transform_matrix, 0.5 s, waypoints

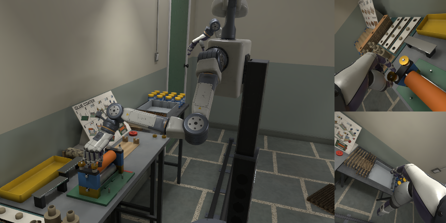R 340 -423 515, 0 0 -100, 100 0 0, 96, tips 15 -12 123, 21 106 124, 4 106 125, -13 107 122, -28 104 102. L 400 627 161, 0 0 -100, -30 -95 0, 6, tips 3 -32 124, 26 -62 126, 6 -45 69, -10 -42 62, -22 -41 56. Base. Camera -241 1412 701, 37 -88 -30, -91 -40 4
right matrix: 0.000 1.000 0.000 0.340 1.000 0.000 0.000 -0.423 0.000 0.000 -1.000 0.515; gripper: 0.096; thumb: 0.015 -0.012 0.123; index: 0.021 0.106 0.124; middle: 0.004 0.106 0.125; ring: -0.013 0.107 0.122; little: -0.028 0.104 0.102
left matrix: 0.954 -0.299 0.003 0.400 -0.299 -0.954 0.003 0.627 0.002 -0.004 -1.000 0.161; gripper: 0.006; thumb: 0.003 -0.032 0.124; index: 0.026 -0.062 0.126; middle: 0.006 -0.045 0.069; ring: -0.010 -0.042 0.062; little: -0.022 -0.041 0.056
base: 0.000 0.000 0.000

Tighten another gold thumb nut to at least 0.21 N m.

right matrix: 0.001 1.000 0.001 0.340 1.000 -0.001 -0.001 -0.423 -0.001 0.001 -1.000 0.515
left matrix: 0.950 -0.313 -0.001 0.399 -0.313 -0.950 -0.001 0.627 -0.001 0.001 -1.000 0.160; gripper: 0.008; thumb: -0.002 -0.030 0.124; index: 0.030 -0.065 0.126
